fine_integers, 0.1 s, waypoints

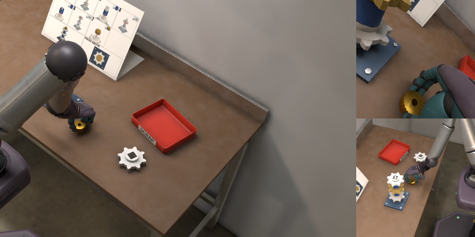R 449 -12 24, 0 0 -100, 100 0 0, 35, tips 16 21 124, 24 71 125, 6 71 125, -10 43 56, -22 42 51. Camera -409 -765 1320, 63 28 -73, 54 -83 15
44941,-1192,2368,22211,22217,-65,3503,1563,2130,12405,2431,7137,12530,559,7129,12533,-1022,4308,5623,-2178,4156,5069

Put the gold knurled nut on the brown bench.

44850,-1199,2001,22329,22123,-10,2050,1837,5436,11297,2173,5346,12031,587,5438,11903,-1035,4334,5612,-2123,4114,5149
